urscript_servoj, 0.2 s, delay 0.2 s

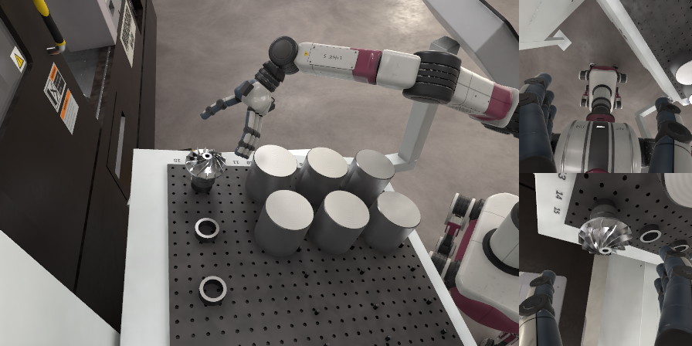R joints 139 24 -80 61 -83 63 3, 573 -789 1223, 76 -31 -57, 24 95 -19, 126, tips 0 -76 145, 23 74 147, 0 74 146, -23 74 146. L joints 170 -6 40 59 -7 -103 128, 460 0 1339, 0 0 -100, 0 -100 0, 126, tips 0 76 145, 23 -74 147, 0 -74 147, -23 -74 147. Torso joints 180. Camera 1043 -298 1836, -50 -42 -76, -57 82 -8
servoj([2.4214, 0.4200, -1.3971, 1.0632, -1.4492, 1.0925, 0.0517]) # right
rq_move(0) # right
set_thumb([0.000, -0.076, 0.145]) # right
set_index([0.023, 0.074, 0.147]) # right
set_middle([0.000, 0.074, 0.146]) # right
set_ring([-0.023, 0.074, 0.146]) # right
servoj([2.9592, -0.1132, 0.6953, 1.0256, -0.1287, -1.7897, 2.2364]) # left
rq_move(0) # left
set_thumb([0.000, 0.076, 0.145]) # left
set_index([0.023, -0.074, 0.147]) # left
set_middle([0.000, -0.074, 0.147]) # left
set_ring([-0.023, -0.074, 0.147]) # left
set_torso([0.180])

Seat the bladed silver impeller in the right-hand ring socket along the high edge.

servoj([2.4488, 0.3995, -1.4207, 1.0908, -1.4662, 1.1165, 0.0534]) # right
set_ring([-0.023, 0.074, 0.147]) # right
servoj([2.9611, -0.1123, 0.6956, 1.0274, -0.1287, -1.7886, 2.2366]) # left
